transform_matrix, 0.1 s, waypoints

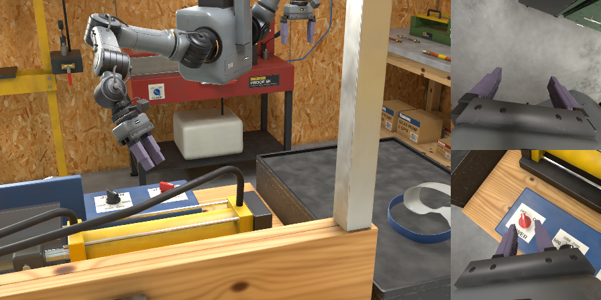R 241 -787 1030, 57 0 -82, 0 -100 0, 36. L 320 6 1210, 0 -5 -100, -64 -76 4, 94. Base. Camera 1020 -1823 1581, -45 81 -38, 88 47 -2
right matrix: 0.818 -0.002 0.575 0.241 -0.001 -1.000 -0.001 -0.787 0.575 0.000 -0.818 1.030; gripper: 0.036
left matrix: 0.764 -0.645 0.005 0.320 -0.644 -0.763 -0.053 0.006 0.038 0.038 -0.999 1.210; gripper: 0.094
base: 0.000 0.000 0.000

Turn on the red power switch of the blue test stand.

right matrix: 0.818 -0.003 0.575 0.258 -0.002 -1.000 -0.002 -0.782 0.575 0.001 -0.818 0.993
